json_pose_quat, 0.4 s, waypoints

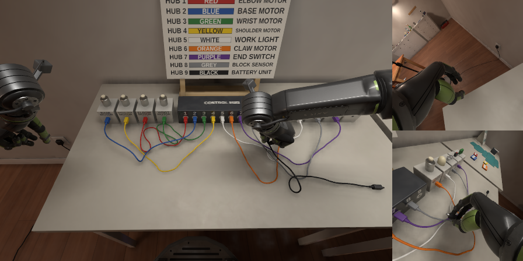R 441 -232 67, 14 2 -99, 14 -99 0, 5, tips 14 35 124, 25 56 125, 3 54 125, -10 43 56, -22 41 51. L 384 427 144, 4 0 -100, 0 -100 0, 23, tips 15 -28 124, 24 -66 125, 6 -66 125, -10 -40 66, -21 -39 60. Base. Head 0 52. Camera 98 1 551, 62 0 -79, 0 -100 0
{"right": {"position": [0.441, -0.232, 0.067], "rotation": [0.003, -0.995, -0.069, -0.069], "gripper": 0.005, "thumb": [0.014, 0.035, 0.124], "index": [0.025, 0.056, 0.125], "middle": [0.003, 0.054, 0.125], "ring": [-0.010, 0.043, 0.056], "little": [-0.022, 0.041, 0.051]}, "left": {"position": [0.384, 0.427, 0.144], "rotation": [0.000, 1.000, -0.002, 0.019], "gripper": 0.023, "thumb": [0.015, -0.028, 0.124], "index": [0.024, -0.066, 0.125], "middle": [0.006, -0.066, 0.125], "ring": [-0.010, -0.040, 0.066], "little": [-0.021, -0.039, 0.060]}, "base": [0.000, 0.000, 0.000], "head": [0.000, 0.906]}

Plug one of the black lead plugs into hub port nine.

{"right": {"position": [0.490, -0.233, 0.051], "rotation": [0.000, -0.999, 0.015, -0.032], "gripper": 0.000, "thumb": [0.018, 0.063, 0.112], "index": [0.021, 0.042, 0.119], "middle": [0.005, 0.042, 0.118], "ring": [-0.011, 0.043, 0.056], "little": [-0.021, 0.041, 0.052]}, "left": {"rotation": [0.000, 1.000, -0.002, 0.018]}}
